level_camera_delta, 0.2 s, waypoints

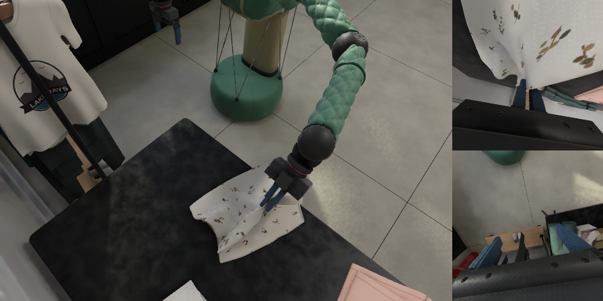R -221 740 1038, 0 100 0, 74 0 -68, 110. L 121 738 313, -51 73 -45, 72 6 -70, 8. Camera 1680, 1 84 55, 100 -2 0

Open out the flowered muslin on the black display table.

R500500500500500500500 L480459522500500500497
